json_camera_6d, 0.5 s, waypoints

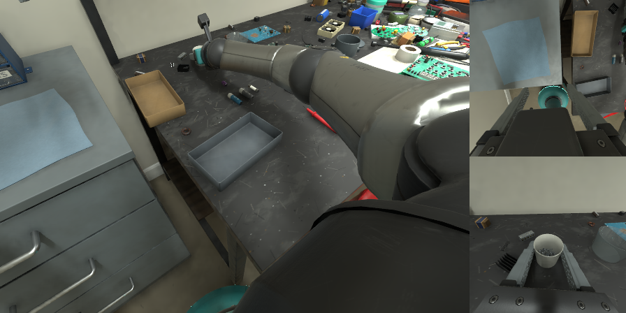R -113 -339 717, -35 -39 85, 92 -30 24, 49. L -285 -171 229, 0 62 78, 80 -46 37, 80. Camera 375, 0 -62 -78
{"right": {"position": [-0.113, -0.339, 0.717], "rotation": [-0.160, -0.868, -0.470, 0.923, -0.301, 0.241], "gripper": 0.049}, "left": {"position": [-0.285, -0.171, 0.229], "rotation": [-0.594, -0.630, 0.501, 0.805, -0.465, 0.369], "gripper": 0.080}}

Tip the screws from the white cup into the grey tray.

{"right": {"position": [-0.109, -0.346, 0.688], "rotation": [-0.162, -0.867, -0.470, 0.921, -0.304, 0.243], "gripper": 0.043}, "left": {"position": [-0.285, -0.171, 0.229], "rotation": [-0.594, -0.630, 0.501, 0.805, -0.465, 0.369], "gripper": 0.080}}
